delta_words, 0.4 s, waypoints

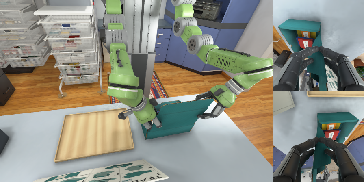R 92 450 340, 46 86 21, -24 -10 96, 0, tips 18 -5 147, 18 8 147, -18 24 147, -18 -17 147. L 298 448 391, -51 86 -4, 24 10 -96, 0, tips 18 7 146, 18 -6 146, -18 -21 146, -18 20 146. Base. Camera 1500, 3 65 76, 100 -5 0

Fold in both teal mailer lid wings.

R right 1 tipaway 0t500517490i500475486m500473489r500525488 L right 0 tipaway 0t500491497i500513494m500514496r500487496 B500500500
